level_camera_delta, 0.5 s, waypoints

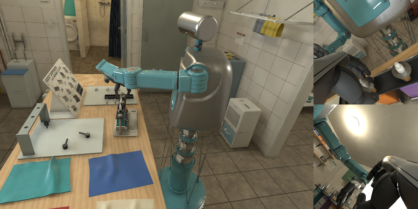R -21 536 1282, -51 37 -78, -21 -93 -31, 22, tips 17 21 106, 17 73 108, 6 44 74. L -175 590 1115, 0 100 0, -92 1 -38, 42, tips 15 -18 124, 24 -75 126, 6 -75 125. Base. Camera 740, 4 49 87, 100 -8 0

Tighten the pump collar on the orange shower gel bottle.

R500500500500500500501t500500500i500500500m500500500 L500502500500458500501t500500500i500500500m500499500 B500500500
